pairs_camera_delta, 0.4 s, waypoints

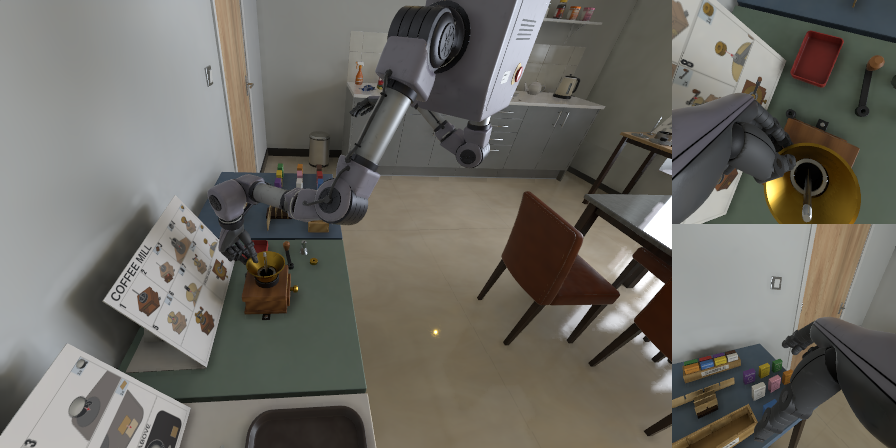R 109 -427 1227, -59 75 30, -63 -66 41, 96, tips 15 -12 123, 26 105 124, 5 106 125, -16 106 122, -40 102 103. L -250 108 901, 51 81 27, 72 -24 -65, 1, tips 15 -37 123, 21 -54 125, 5 -53 124, -12 -43 56, -28 -40 51. Base. Camera 759, 6 -82 -57

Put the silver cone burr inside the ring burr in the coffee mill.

R: position x=+0 y=+0 z=+0 rotation rx=+0.1 ry=+0.1 rz=-0.1 | L: position x=-13 y=-33 z=+1 rotation rx=+1.5 ry=+2.0 rz=+5.7 grip=+15 thumb thumb_x=+0 thumb_y=+4 thumb_z=+1 index index_x=+0 index_y=-7 index_z=+0 middle middle_x=+0 middle_y=-7 middle_z=+1 ring ring_x=+0 ring_y=+3 ring_z=+8 little little_x=+0 little_y=+1 little_z=+4 | base forward=+0 left=+0 turn_left=+0.0
